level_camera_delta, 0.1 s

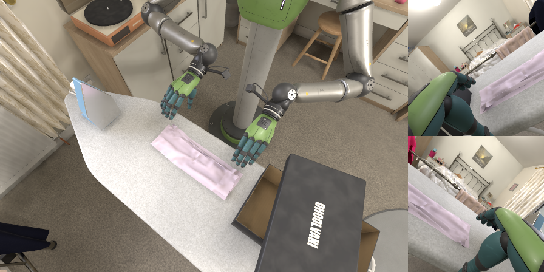R -102 644 439, -31 86 -41, -51 -51 -69, 96, tips 15 -12 123, 21 106 124, 4 106 125, -13 107 122, -28 104 102. L 112 645 276, -32 85 -42, 50 53 69, 96, tips 15 12 123, 21 -105 124, 4 -106 125, -13 -107 121, -28 -104 102. Camera 1588, -2 89 46, 100 2 0

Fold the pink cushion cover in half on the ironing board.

R499502497507500495500t500500500i500499500m500500500r500500500l500500500 L497502499507501495500t500500501i500500500m500500500r500500500l500500500
